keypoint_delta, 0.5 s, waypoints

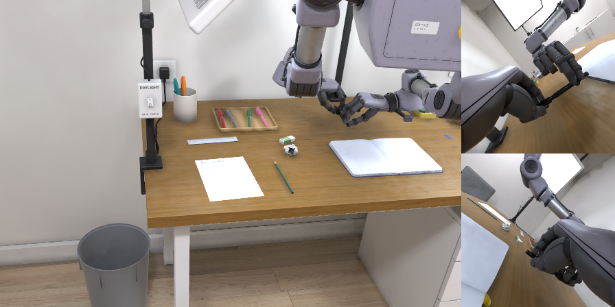R 424 685 1440, -67 74 -2, -74 -66 -13, 4, tips 15 37 124, 21 56 125, 5 56 125, -12 43 56, -28 40 51. L 405 681 1530, 53 85 2, -85 53 -4, 9, tips 15 -33 124, 21 -57 125, 5 -56 126, -12 -43 56, -28 -41 51. Base. Camera 1479, 3 50 87, 100 -5 0

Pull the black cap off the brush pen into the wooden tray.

R500500500497497500503503501t502511496i500495498m500494497r500499501l500500500 L499500509507495500492505500t501491497i500505498m500506497r500500500l500501501 B500500500
